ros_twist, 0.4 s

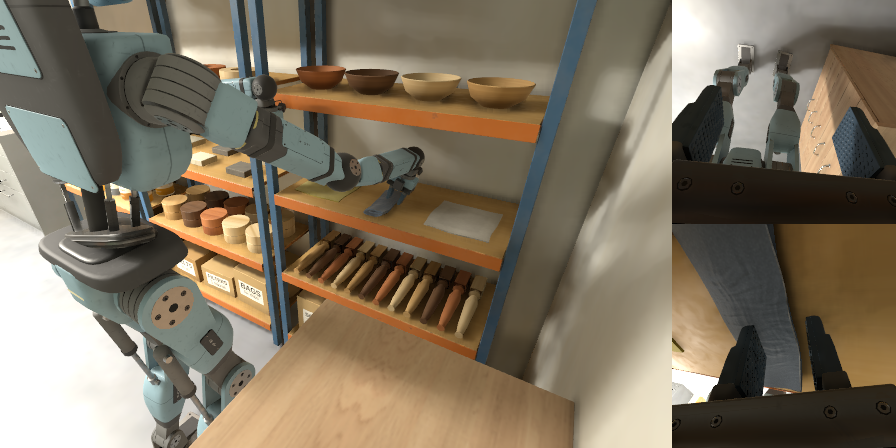R 764 -428 993, 0 30 -95, 0 -95 -30, 37. L 507 -66 1215, 0 0 -100, 0 -100 0, 94. Camera -386 -870 1578, 74 45 -50, 52 -85 0

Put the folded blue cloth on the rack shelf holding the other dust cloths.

right_twist: {linear: {x: -0.073, y: -0.082, z: 0.114}, angular: {x: 0.01, y: 0.01, z: 0.00}}
right_gripper: {position: 0.094}
left_twist: {linear: {x: 0.000, y: 0.000, z: 0.000}, angular: {x: 0.00, y: 0.00, z: 0.00}}
left_gripper: {position: 0.094}
